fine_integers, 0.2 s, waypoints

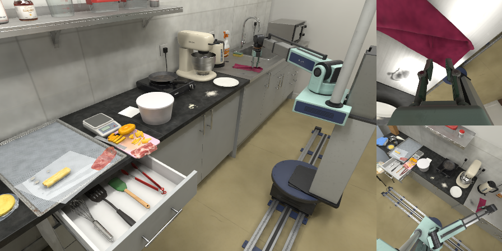R 671 -381 191, -1 0 -100, -74 -67 0, 29. Base. Camera -126 1579 834, 53 -66 -53, -78 -62 0
67053,-38111,19128,28715,-12663,-63,2934,0,0,0

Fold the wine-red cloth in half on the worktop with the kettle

69202,-38791,17465,28403,-13363,-58,2933,0,0,0
